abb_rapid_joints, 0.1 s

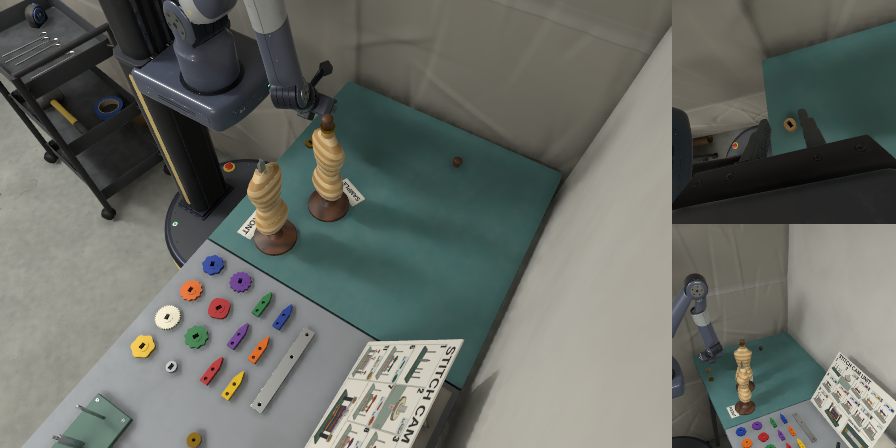R joints 9 46 121 65 46 18, 332 106 99, -5 67 -74, 100 6 -1, 42. Torso joints 590. Base. Camera 837 -653 986, -28 45 -85, 85 53 1
MoveAbsJ [8.8,46.1,121.4,65.2,46.3,17.5], vmax, fine, tool0;
g_MoveTo 41.7;
Set_torso [589.8];
Set_base [0.0,0.0,0.0];

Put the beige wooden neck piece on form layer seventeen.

MoveAbsJ [8.7,53.8,120.7,73.1,46.1,7.6], vmax, fine, tool0;
Set_base [0.1,-0.1,0.0];
